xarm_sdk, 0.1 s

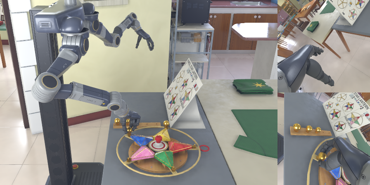R 325 -272 852, 0 0 -100, 64 77 1, 27, tips 15 25 125, 24 67 126, 5 66 125, -10 44 55, -22 42 51. L 420 631 999, -1 0 -100, -90 43 0, 96, tips 15 12 123, 21 -106 124, 4 -106 125, -13 -107 122, -28 -104 102. Base. Camera 352 -1539 1650, 1 90 -43, 100 -1 1
right.set_servo_cartesian([324.6, -272.0, 852.3, 179.6, 0.1, 140.2])
right.set_gripper_position(236)
right.move_thumb(15.0, 24.9, 124.8)
right.move_index(23.7, 66.8, 125.6)
right.move_middle(5.2, 66.3, 125.1)
right.move_ring(-9.8, 43.5, 55.3)
right.move_little(-22.1, 41.7, 50.8)
left.set_servo_cartesian([420.0, 630.7, 999.0, 179.8, -0.3, -115.6])
left.set_gripper_position(850)
left.move_thumb(15.1, 12.0, 123.1)
left.move_index(21.1, -105.7, 124.2)
left.move_middle(4.0, -106.2, 125.3)
left.move_ring(-12.5, -106.9, 121.5)
left.move_little(-28.1, -104.4, 102.2)
base.move(0.0, 0.0, 0.0)

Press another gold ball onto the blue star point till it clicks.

right.set_servo_cartesian([325.2, -269.9, 869.3, 179.7, 0.0, 140.8])
right.set_gripper_position(330)
right.move_thumb(15.0, 17.8, 124.3)
right.move_index(23.7, 74.3, 125.6)
right.move_middle(5.2, 73.8, 125.1)
right.move_ring(-9.8, 42.6, 57.3)
right.move_little(-21.4, 41.2, 52.8)
left.set_servo_cartesian([419.8, 630.5, 999.5, 179.8, -0.3, -115.6])
